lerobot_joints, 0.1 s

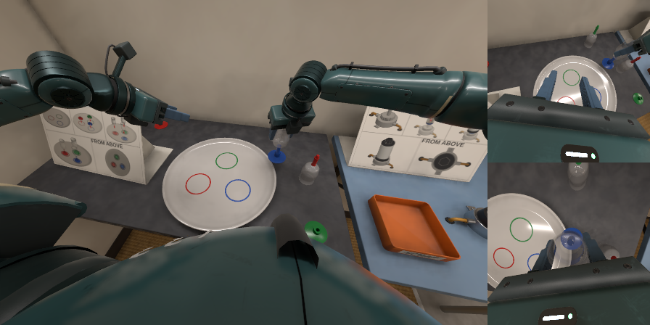R joints 98 18 -100 89 82 -69 51, 535 -5 163, 32 13 -94, 39 -92 0, 53. L joints 61 91 -51 136 77 -51 27, 432 273 264, 69 -32 -64, -42 -91 -1, 44. Torso joints 379. Base. Camera 105 18 503, 64 15 -76, 23 -97 0
{"right_j1.pos": 98.4, "right_j2.pos": 17.9, "right_j3.pos": -100.2, "right_j4.pos": 89.1, "right_j5.pos": 82.5, "right_j6.pos": -69.3, "right_j7.pos": 50.8, "right_grip.pos": 48, "left_j1.pos": 60.9, "left_j2.pos": 90.8, "left_j3.pos": -50.6, "left_j4.pos": 135.9, "left_j5.pos": 77.1, "left_j6.pos": -50.7, "left_j7.pos": 26.8, "left_grip.pos": 40, "t1.pos": 378.8, "forward.pos": 0.0, "left.pos": 0.0, "turn_left.pos": 0.0}

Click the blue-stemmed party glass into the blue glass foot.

{"right_j1.pos": 98.4, "right_j2.pos": 15.6, "right_j3.pos": -99.6, "right_j4.pos": 92.8, "right_j5.pos": 81.8, "right_j6.pos": -70.3, "right_j7.pos": 54.3, "right_grip.pos": 39, "left_j1.pos": 60.9, "left_j2.pos": 90.8, "left_j3.pos": -50.7, "left_j4.pos": 135.9, "left_j5.pos": 77.0, "left_j6.pos": -50.7, "left_j7.pos": 26.8, "left_grip.pos": 40, "t1.pos": 378.8, "forward.pos": -0.1, "left.pos": 0.0, "turn_left.pos": 0.0}
